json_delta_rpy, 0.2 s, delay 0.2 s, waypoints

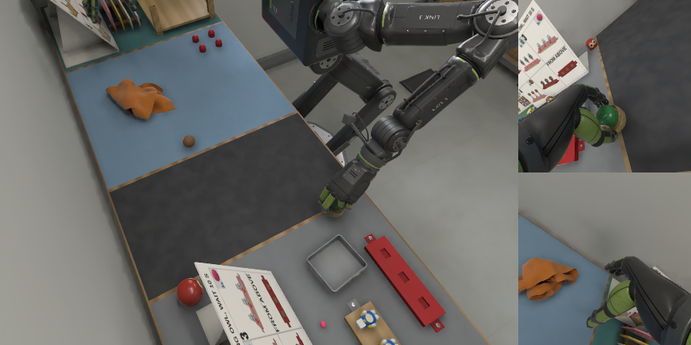R 530 -234 239, 0 0 -100, 100 0 0, 96, tips 15 -12 123, 21 106 124, 4 106 125, -13 107 122, -28 104 102. L 214 507 46, 0 0 -100, -98 -19 0, 53, tips 15 -12 125, 24 -80 125, 6 -79 125, -10 -41 58, -21 -41 53. Base. Camera 589 827 851, -25 -50 -83, -89 45 -1

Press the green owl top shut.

{"right": {"position": {"x": 0.4, "y": 0.2, "z": -0.1}}, "left": {"position": {"x": 0.0, "y": 0.0, "z": 15.0}, "rotation": {"roll": -0.2, "pitch": -0.1, "yaw": -0.1}, "grip": 0.62, "thumb": {"thumb_x": 0.0, "thumb_y": 2.3, "thumb_z": 0.0}, "index": {"index_x": 0.0, "index_y": -3.3, "index_z": -0.1}, "middle": {"middle_x": 0.0, "middle_y": -4.8, "middle_z": 0.5}, "ring": {"ring_x": 0.0, "ring_y": 0.9, "ring_z": 5.3}, "little": {"little_x": 0.1, "little_y": 1.7, "little_z": 4.4}}, "base": {"forward": -0.1, "left": 0.2, "turn_left": 0.0}}
